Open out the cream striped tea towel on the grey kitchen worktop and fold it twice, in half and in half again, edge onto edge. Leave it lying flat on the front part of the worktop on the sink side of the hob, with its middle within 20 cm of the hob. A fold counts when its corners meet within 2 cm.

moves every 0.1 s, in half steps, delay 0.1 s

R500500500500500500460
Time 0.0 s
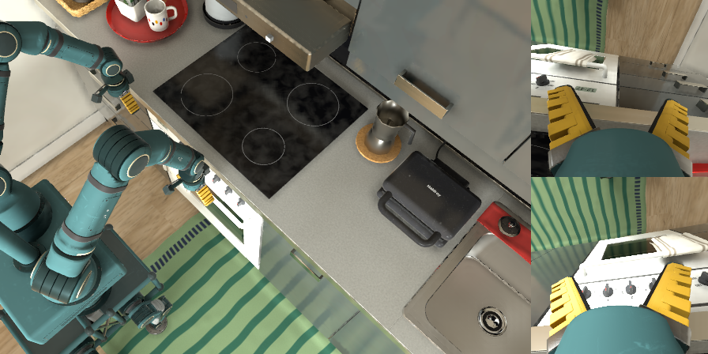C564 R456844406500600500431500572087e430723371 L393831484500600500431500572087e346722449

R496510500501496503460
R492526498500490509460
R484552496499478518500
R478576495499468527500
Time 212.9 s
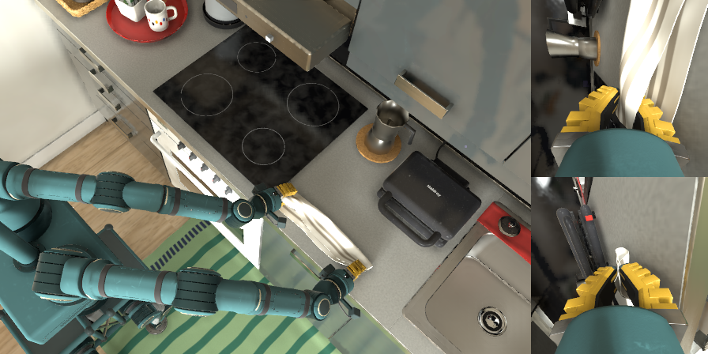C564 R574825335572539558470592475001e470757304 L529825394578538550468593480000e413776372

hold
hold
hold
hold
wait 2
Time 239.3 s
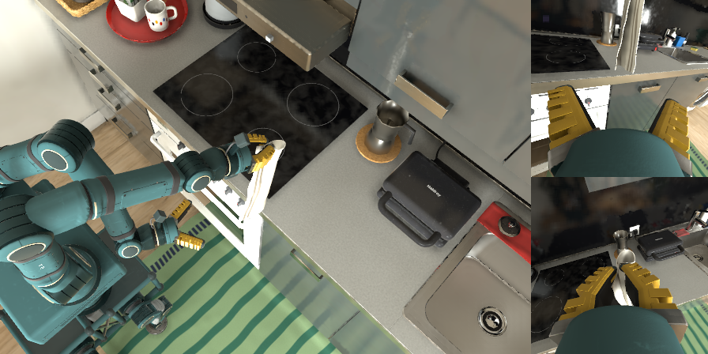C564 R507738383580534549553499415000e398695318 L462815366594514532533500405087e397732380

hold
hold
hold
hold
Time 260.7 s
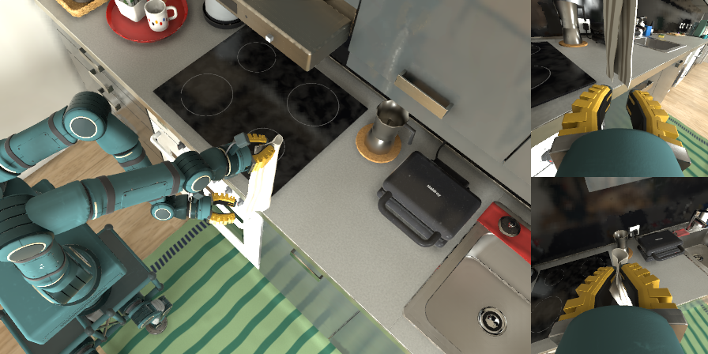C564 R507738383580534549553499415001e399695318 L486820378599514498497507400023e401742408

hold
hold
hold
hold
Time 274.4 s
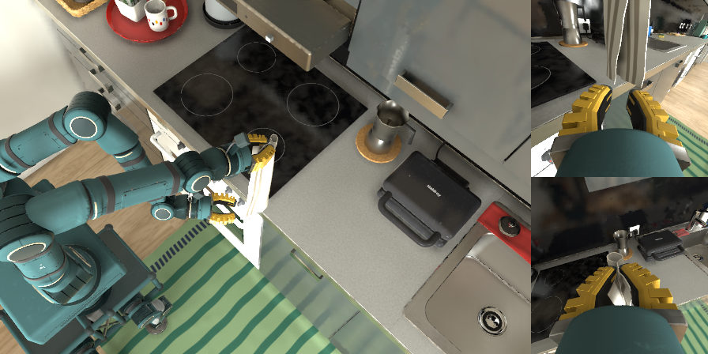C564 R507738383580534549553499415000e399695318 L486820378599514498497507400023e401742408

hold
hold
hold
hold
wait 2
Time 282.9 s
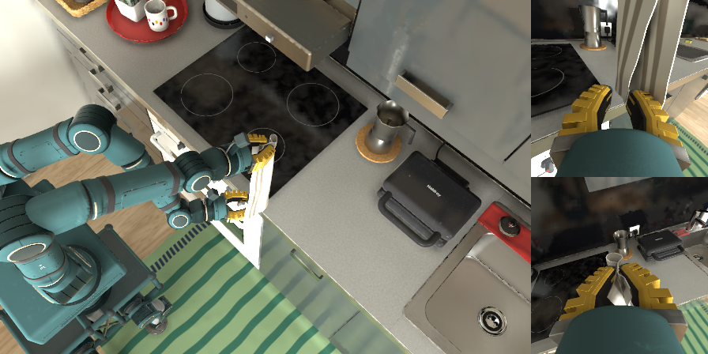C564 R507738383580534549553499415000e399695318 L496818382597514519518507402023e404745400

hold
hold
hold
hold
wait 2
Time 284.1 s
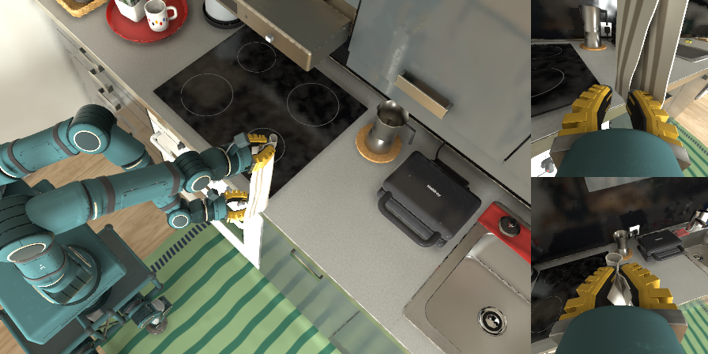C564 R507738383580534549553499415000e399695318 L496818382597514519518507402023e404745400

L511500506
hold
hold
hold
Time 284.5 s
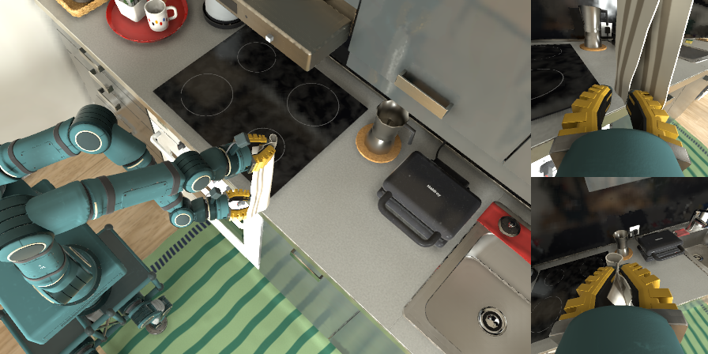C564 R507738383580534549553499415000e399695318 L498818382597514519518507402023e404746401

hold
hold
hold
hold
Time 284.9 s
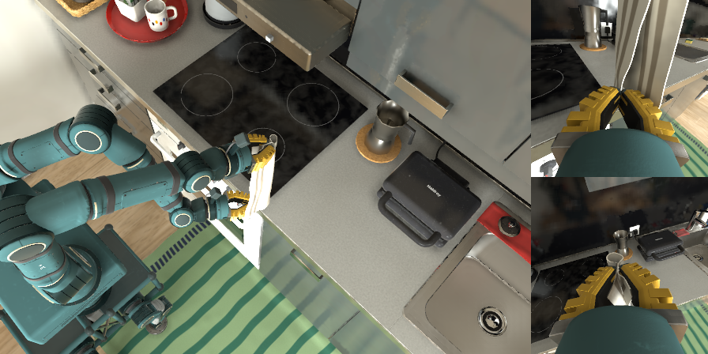C564 R507738383580534549553499415000e399695318 L498818382597514519518507402000e404746401

hold
hold
hold
hold
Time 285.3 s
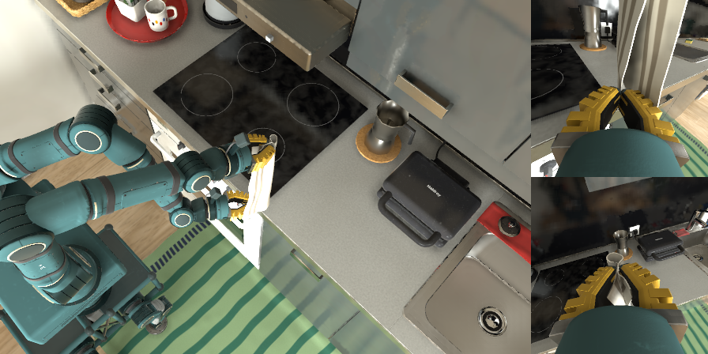C564 R507738383580534549553499415000e399695318 L498818382597514519518507402000e404746401

hold
hold
hold
hold
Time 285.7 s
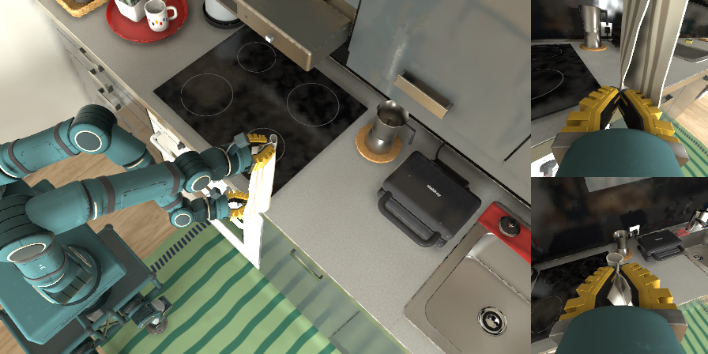C564 R507738383580534549553499415000e399695318 L498818382597514519518507402000e404746401

hold
hold
hold
hold
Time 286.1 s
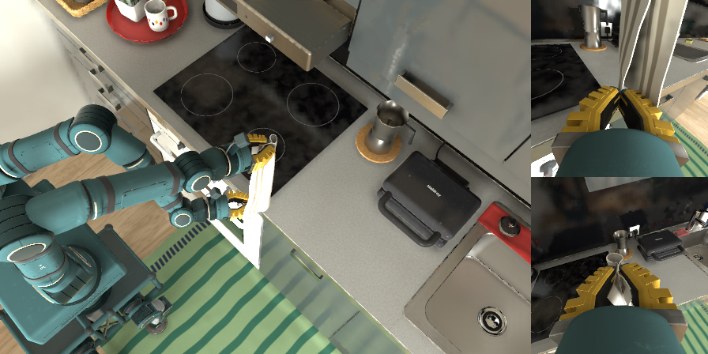C564 R507738383580534549553499415000e399695318 L498818382597514519518507402000e404746401

hold
hold
hold
hold
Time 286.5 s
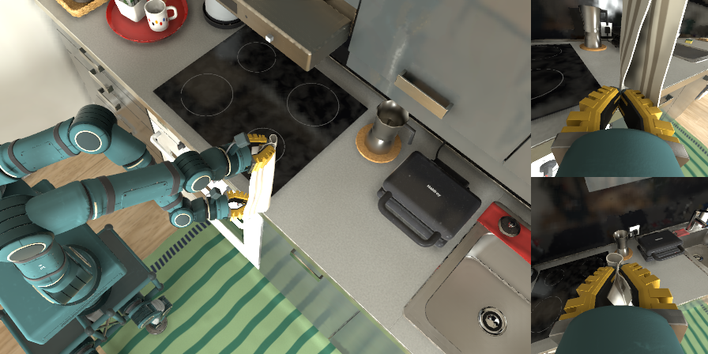C564 R507738383580534549553499415000e399695318 L498818382597514519518507402000e404746401

hold
hold
hold
hold
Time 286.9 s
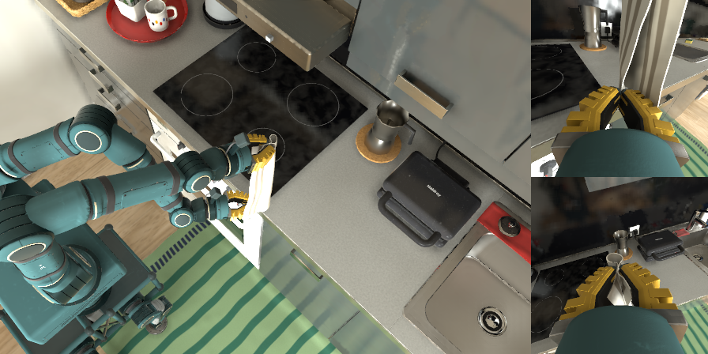C564 R507738383580534549553499415000e399695318 L498818382597514519518507402000e404746401

hold
hold
hold
hold
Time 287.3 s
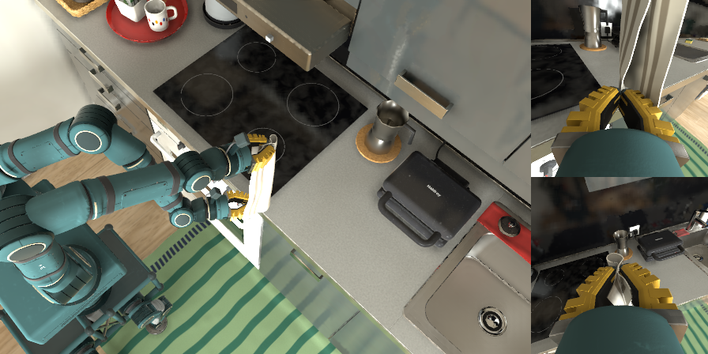C564 R507738383580534549553499415001e399695318 L498818382597514519518507402000e404746401

hold
hold
hold
hold
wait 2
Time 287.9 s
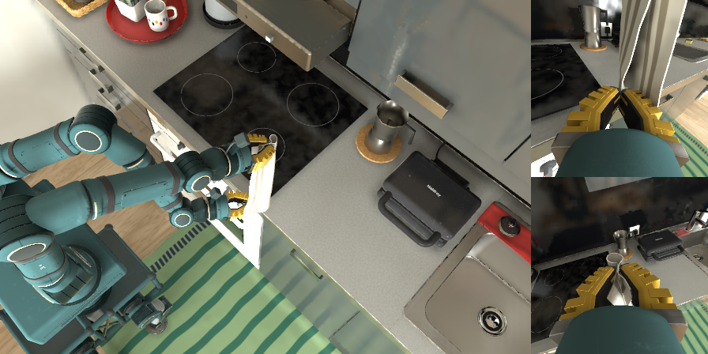C564 R507738383580534549553499415000e399695318 L498818382597514519518507402000e404746401

hold
hold
hold
hold
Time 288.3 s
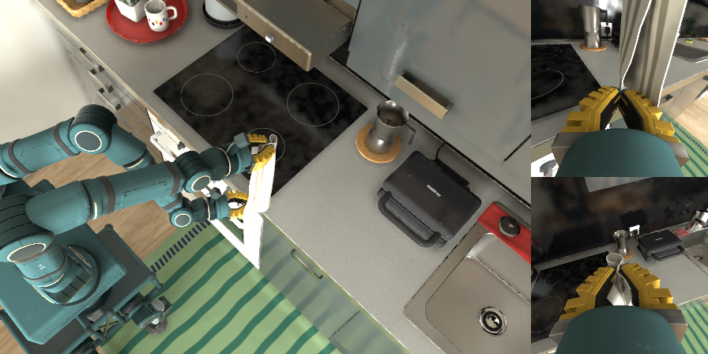C564 R507738383580534549553499415000e399695318 L498818382597514519518507402000e404746401

hold
hold
hold
hold
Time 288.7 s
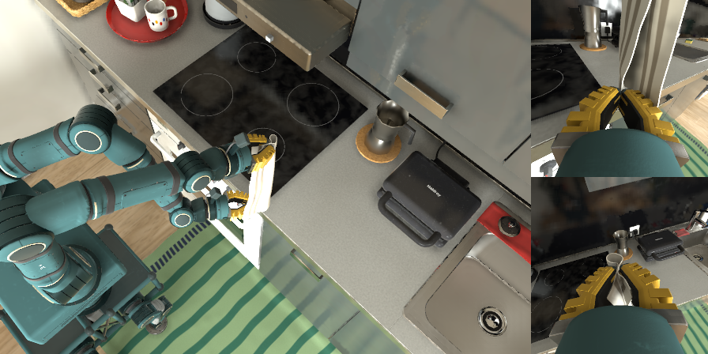C564 R507738383580534549553499415000e399695318 L498818382597514519518507402000e404746401

hold
hold
hold
hold
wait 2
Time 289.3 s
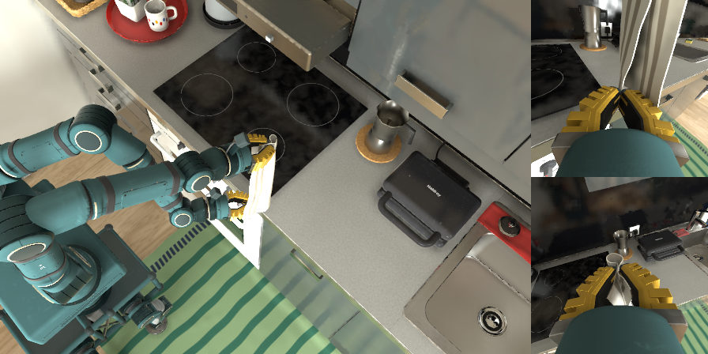C564 R507738383580534549553499415000e399695318 L498818382597514519518507402000e404746401

hold
hold
hold
hold
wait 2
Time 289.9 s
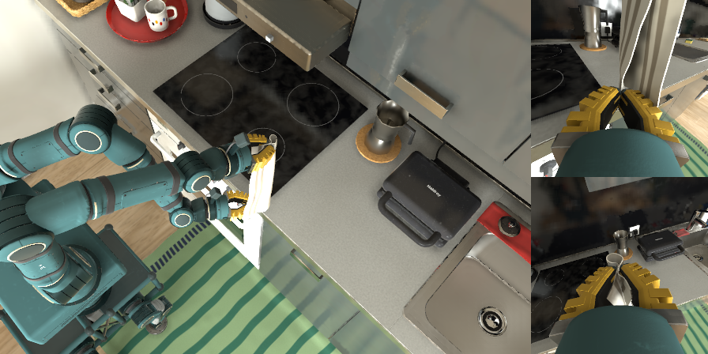C564 R507738383580534549553499415000e399695318 L498818382597514519518507402000e404746401

hold
hold
hold
hold
hold
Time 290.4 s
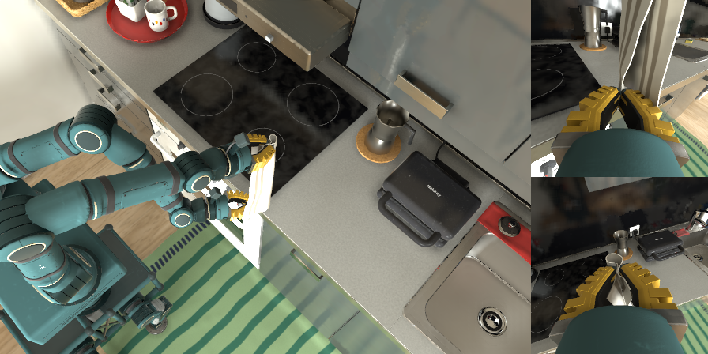C564 R507738383580534549553499415000e399695318 L498818382597514519518507402000e404746401

hold
hold
hold
hold
hold
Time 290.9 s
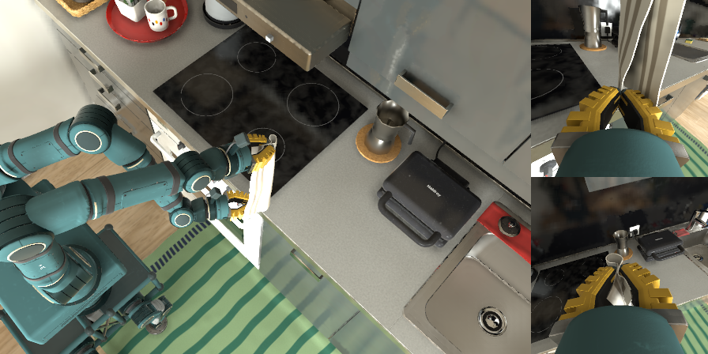C564 R507738383580534549553499415000e399695318 L498818382597514519518507402000e404746401

hold
hold
hold
hold
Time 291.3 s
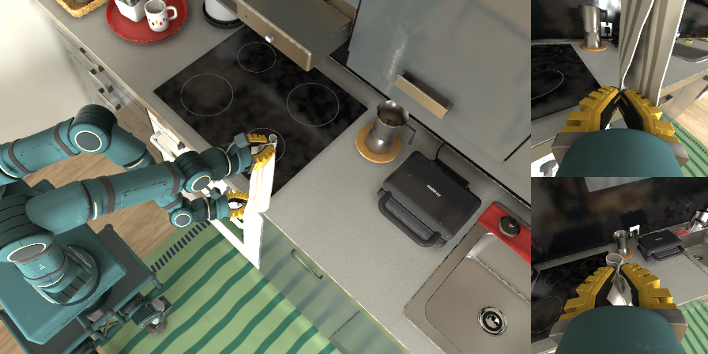C564 R507738383580534549553499415000e399695318 L498818382597514519518507402000e404746401

hold
hold
hold
hold
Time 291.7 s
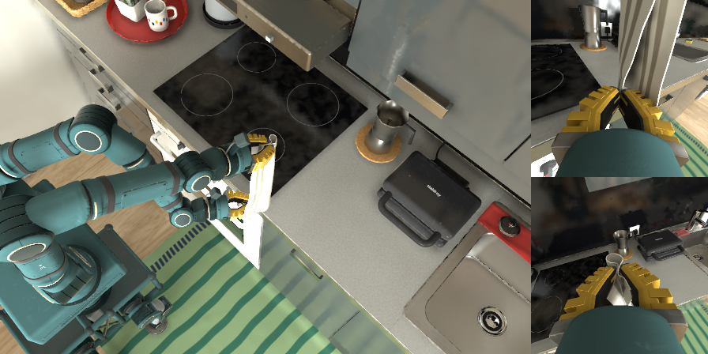C564 R507738383580534549553499415000e399695318 L498818382597514519518507402000e404746401

hold
hold
hold
hold
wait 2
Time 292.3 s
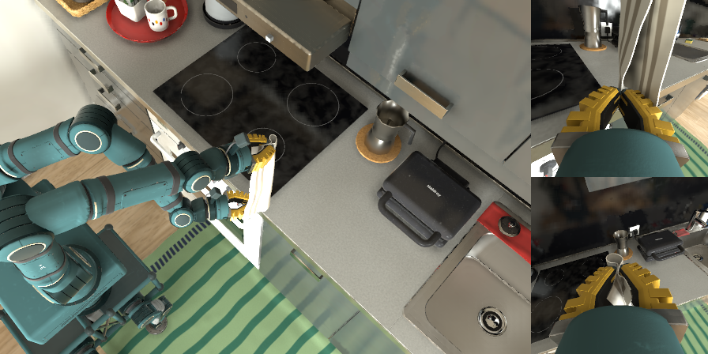C564 R507738383580534549553499415000e399695318 L498818382597514519518507402000e404746401

hold
hold
hold
hold
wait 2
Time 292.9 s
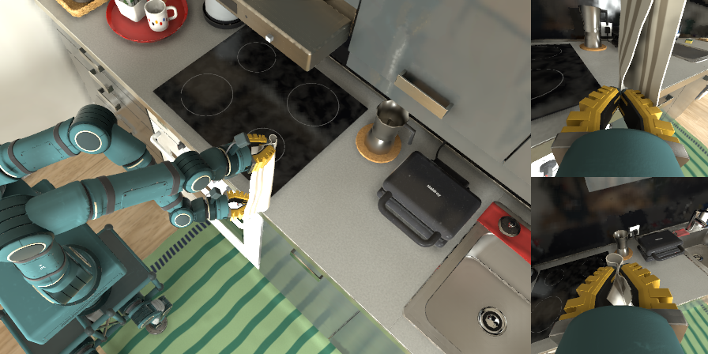C564 R507738383580534549553499415000e399695318 L498818382597514519518507402000e404746401

hold
hold
hold
hold
hold
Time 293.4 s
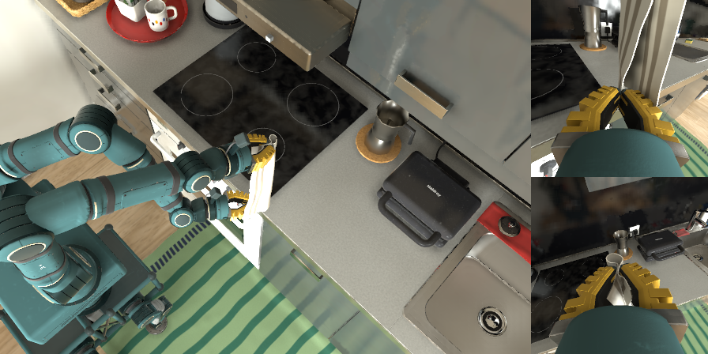C564 R507738383580534549553499415000e399695318 L498818382597514519518507402000e404746401

hold
hold
hold
hold
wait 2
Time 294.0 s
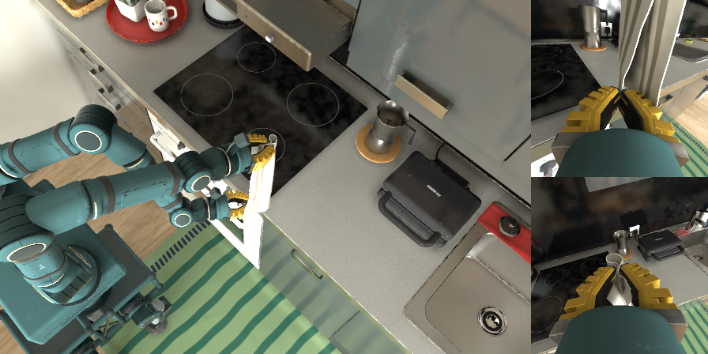C564 R507738383580534549553499415000e399695318 L498818382597514519518507402000e404746401

hold
hold
hold
hold
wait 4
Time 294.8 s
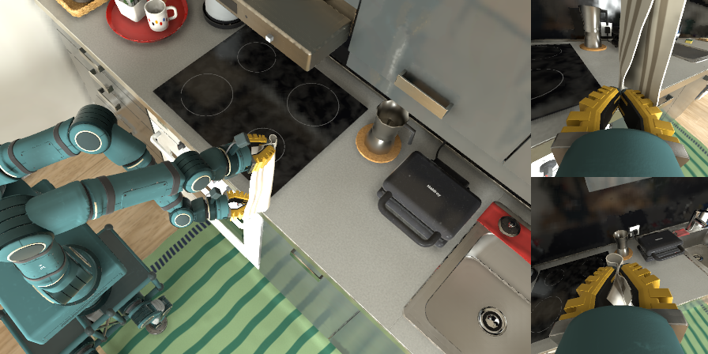C564 R507738383580534549553499415000e399695318 L498818382597514519518507402000e404746401

hold
hold
hold
hold
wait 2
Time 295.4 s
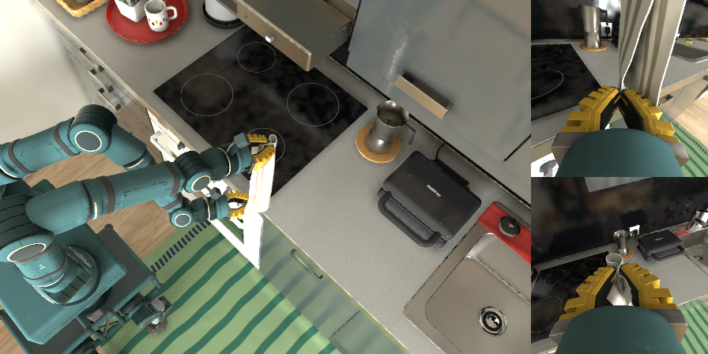C564 R507738383580534549553499415000e399695318 L498818382597514519518507402000e404746401

hold
hold
hold
hold
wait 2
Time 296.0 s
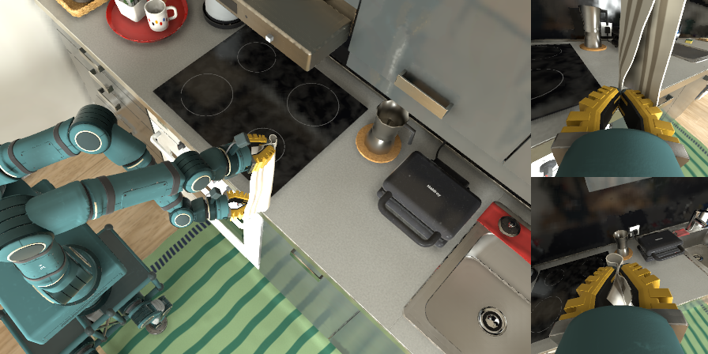C564 R507738383580534549553499415000e399695318 L498818382597514519518507402000e404746401

hold
hold
hold
hold
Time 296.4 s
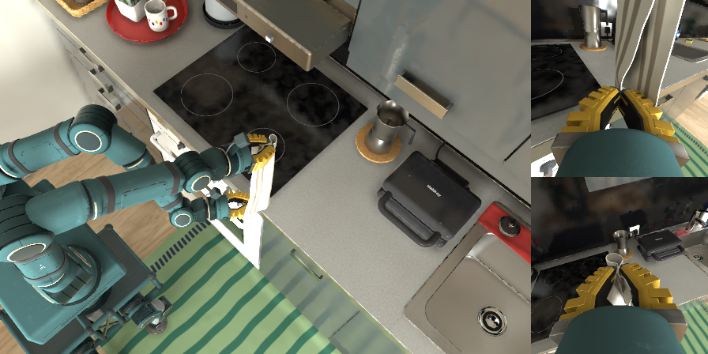C564 R507738383580534549553499415000e399695318 L498818382597514519518507402000e404746401

hold
hold
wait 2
R510504490504502505500 L501498498505500503500
R523510474511504508500 L502496496511498506500
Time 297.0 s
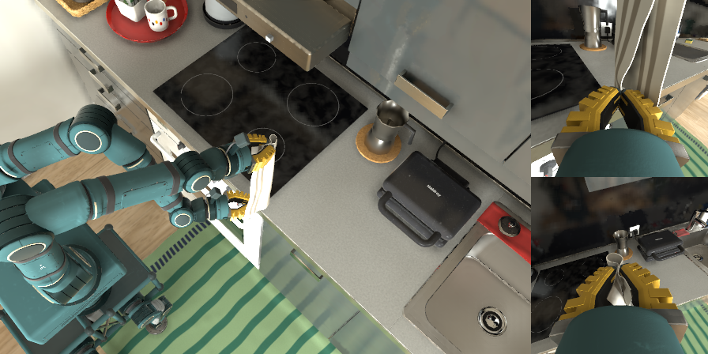C564 R507738383580534549553499415000e399695318 L498818382597514519518507402000e404746401

R543520450520506513500 L504492493518498509500
R556526435526508514500e556518442 L505492491523498512500
R557528435525508516500e553520449 L506490489523498512500
R550524445522508514500e543518462 L505492491519498510500
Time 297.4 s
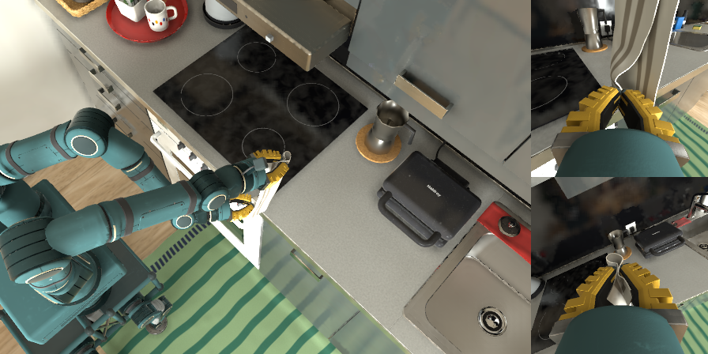C564 R516742372579534550548517414000e407697310 L498817381596518522518521404000e404744397

R545524449522508514500 L504492493519498510500
R550526445524508515500 L504490493521498511500
R560534430528510520500 L505490491526498514500
R564544423532512522500e552534458 L504490488531498519500
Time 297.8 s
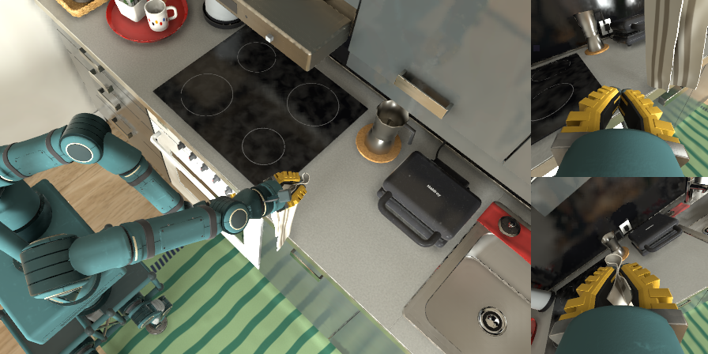C564 R527747361578535552540535415000e415701303 L499815379594522526517536408000e403741391

R563554420533514522500e560544444 L503488486534502521500
R561562421533514522500e559550441 L503488486535506523500
R557568428533512522500e560558439 L500486487537508524500
R555572432533512522500e556564442 L500488487537508524500
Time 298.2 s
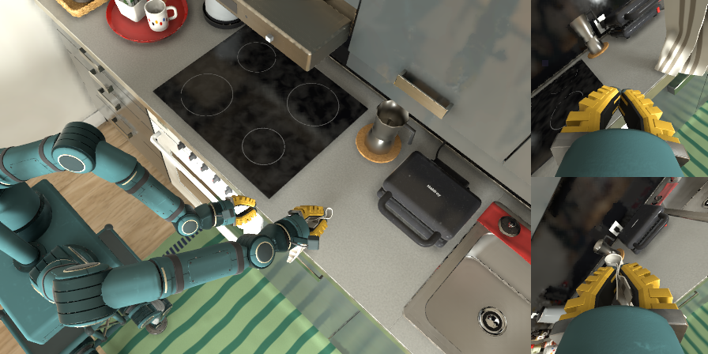C564 R540759345577536553525560424000e427709293 L500813377591529530507560420000e401738383

R556572430532512524500e554566445 L500488487537508524500
R553578435532512524500e551572448 L502490488537510524500
R547586441532514524500e550574454 L505490491539512525500
R539594453532516524500e544578456 L509496496539514525500
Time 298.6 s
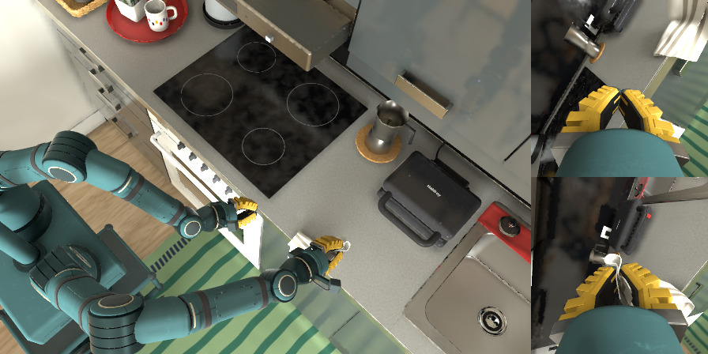C564 R551775332575536555507579438000e439723282 L500810374587536533490578439000e398735375

R534598462534516525500e542580459 L513498498540516524500
R529600468532514524500e539578469 L515500501538518523500
R528602470531514523500e537576477 L516500504538520523500
R521582477524512519500e528566481 L512500502531516519500
